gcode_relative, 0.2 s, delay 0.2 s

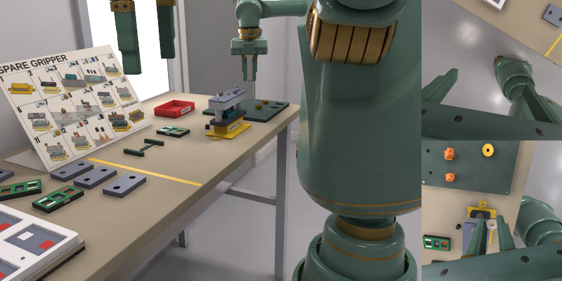R 332 -399 143, 0 0 -100, -100 -9 0, 18. L 338 334 323, 0 0 -100, 0 -100 0, 110. Base. Camera 118 826 400, 26 -90 -35, -96 -26 -4

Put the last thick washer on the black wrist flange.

T1 G91 G1 X20.4 Y41.1 Z8.7 A0.0 B0.0 C0.0 S7.7
